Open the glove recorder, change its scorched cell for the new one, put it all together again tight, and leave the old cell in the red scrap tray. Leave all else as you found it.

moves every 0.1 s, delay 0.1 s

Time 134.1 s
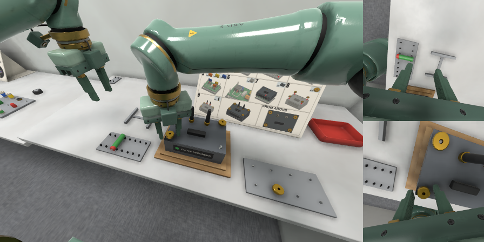C545 R491570307501600500597499524035e557508280 L439551331499600500527500596045e383520292

hold
R500500499500500500496
hold
R500499499500500500496
hold
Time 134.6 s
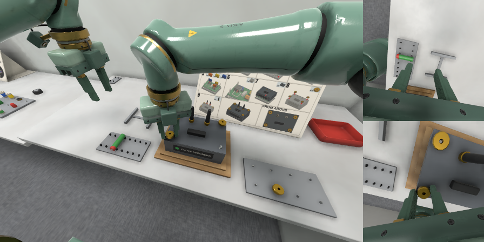C545 R491570307501600500597499524027e557508280 L439551331499600500527500596045e383520292

R500499499500500500496
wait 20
R500499499500496500500
R500499499500482500500
R500499499500468500500
R500499499500462500500
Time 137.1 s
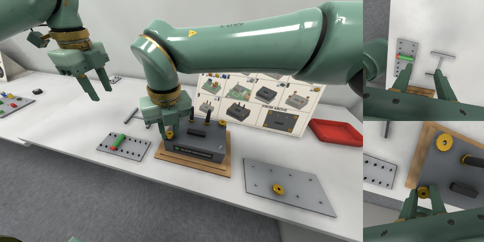C545 R491570307501600500593499536025e557508280 L439551331499600500527500596045e383520292

R500499499500461500500
R500499499500461500500
R500499499500461500500
R500499499500462500500
R500499499500462500500
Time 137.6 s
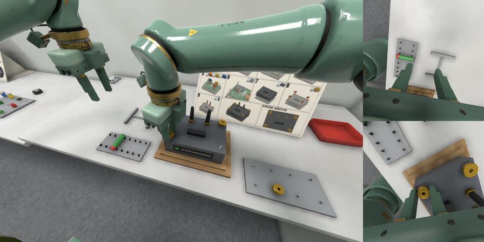C545 R491570307501600500544499590025e557507280 L439551331499600500527500596045e383520292

R500499499500461500500
R500499499499461500500
R500499499499461500500
R500499499500461500500
R500499499500461500500
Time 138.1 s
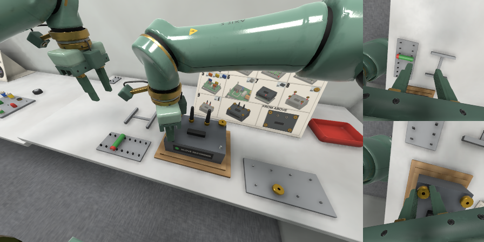C545 R491570307500600500465500594025e557506280 L439551331499600500527500596045e383520292

R500499499500461500500
R500499499500462500500
R500499499500462500500
R500499499500461500500
R500499499500461500500
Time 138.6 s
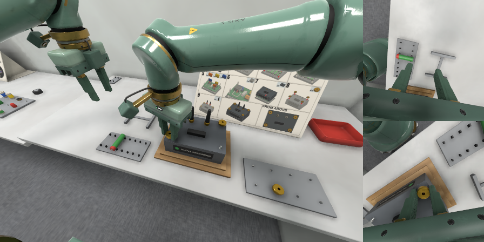C545 R491570307500600500411500545025e557506279 L439551331499600500527500596045e383520292

R500499499500461500500
R500499499500461500500
R501499499500465500500
R500499499500480500500
R500499499500494500500
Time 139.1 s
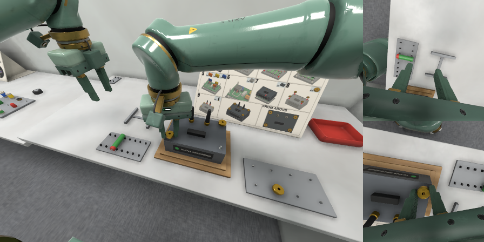C545 R491570307500600500402500481025e557506279 L439551331499600500527500596045e383520292

hold
hold
hold
hold
hold
R500498499
hold
R500499499
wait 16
R500499499500500500514
hold
hold
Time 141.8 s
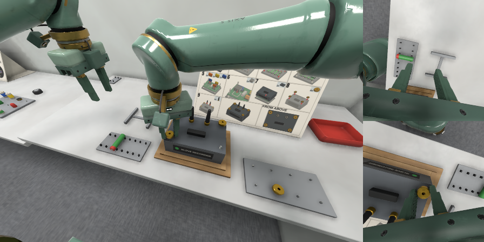C545 R491570307500600500403500476039e557505279 L439551331499600500527500596045e383520292

hold
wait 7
R500500500500505500500
R500500500500517500500
R500499499500526500500
R500499499500530500500
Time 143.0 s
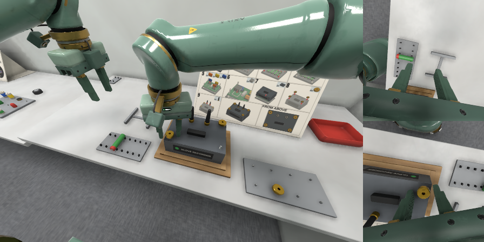C545 R491570307500600500400500493039e557506279 L439551331499600500527500596045e383520292

R500499500501530500500
R500500500501530500500
R500500499500530500500
R500499499500530500500
R500499499500530500500
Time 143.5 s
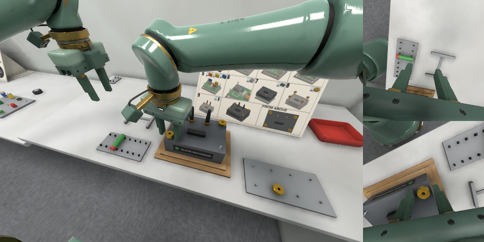C545 R491570307501600501416500554039e557506279 L439551331499600500527500596045e383520292

R500499500500530500500
R500500500500530500500
R500500499500530500500
R500499499501530500500
R500499499501530500500
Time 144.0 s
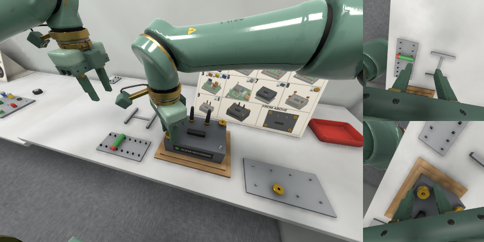C545 R491570307501600500460500591039e557506279 L439551331499600500527500596045e383520292

R500499500500530500500
R501500500500530500500
R501500499500530500500
R500499499500529500500
R500499499500529500500
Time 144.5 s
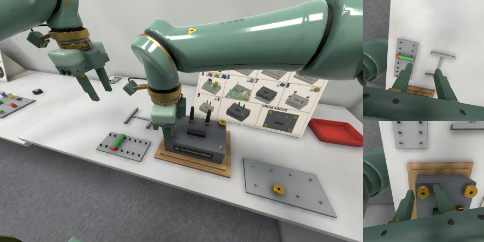C545 R491570307501600500511500599039e557506279 L439551331499600500527500596045e383520292

R500500499501530500500
R500500499501530500500
R500499499500530500500
R500499499500530500500
R500500499500530500500
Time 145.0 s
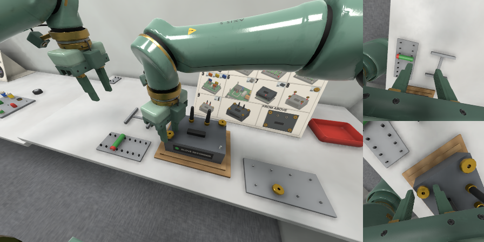C545 R491570307501600500563499577039e557506279 L439551331499600500527500596045e383520292

R500500499500530500500
R500499500500530500500
R499499500500530500500
R499499499501525500500
R500499499501513500500
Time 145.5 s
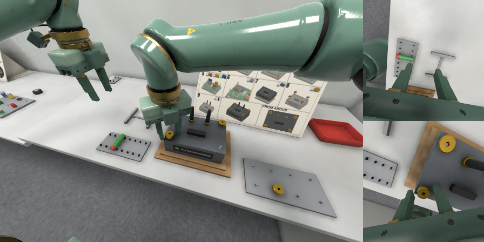C545 R491570307501600499595499531039e557507280 L439551331499600500527500596045e383520292

hold
R501500500500500500500
hold
hold
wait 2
R500499499500500500496
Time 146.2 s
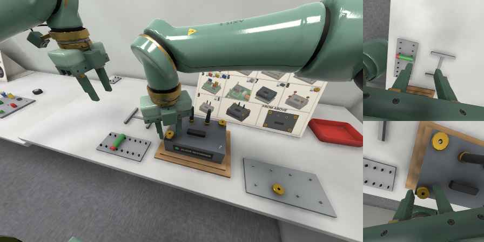C545 R491570307501600500597499524039e557507280 L439551331499600500527500596045e383520292

hold
R500499499500500500496
hold
R500500500500500500496
hold
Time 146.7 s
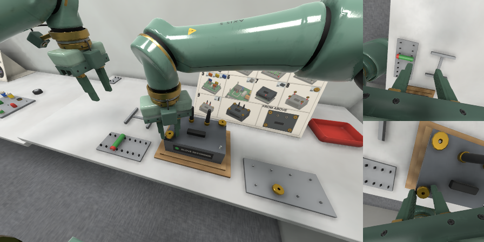C545 R491570307501600500597499524027e557507280 L439551331499600500527500596045e383520292

R500500499500500500496
hold
R500499499500500500496
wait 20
R500499499500494500500
R500499499500478500500
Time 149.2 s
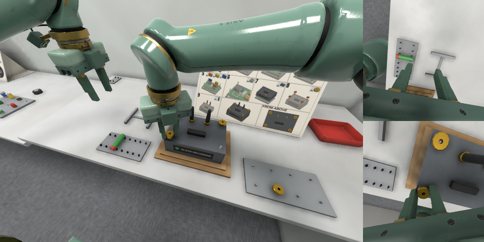C545 R491570307501600500597499524025e557507280 L439551331499600500527500596045e383520292

R500499499500466500500
R500499500500462500500
R500499500500461500500
R500499500500461500500
R500499499500462500500
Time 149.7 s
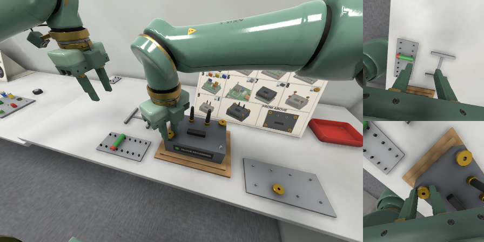C545 R491570307501600500567499575025e557506279 L439551331499600500527500596045e383520292

R500499499500462500500
R500499499500461500500
R500499499500461500500
R500499499500461500500
R500499500500461500500
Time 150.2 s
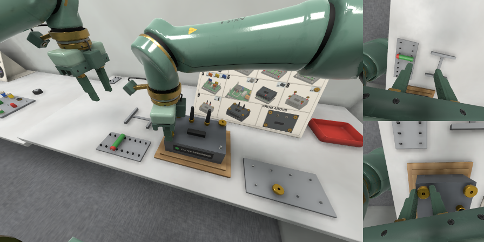C545 R491570307501600501499499600025e557506279 L439551331499600500527500596045e383520292

R500499500499461500500
R500499500500461500500
R500499499500462500500
R500499499500462500500
R500499499500461500500
